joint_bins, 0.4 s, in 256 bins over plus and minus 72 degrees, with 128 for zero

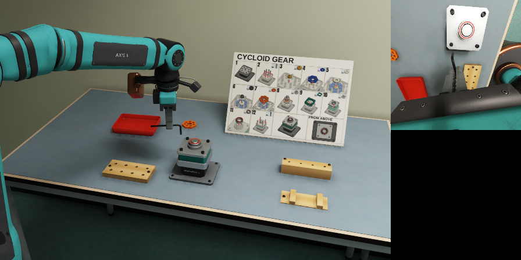R joints 31 1 106 0 73 -132, 570 -308 151, 0 0 -100, -98 -18 0, 4. Camera -499 -557 749, 86 14 -49, 15 -99 -1

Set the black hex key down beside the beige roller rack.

124 126 129 128 128 160 0
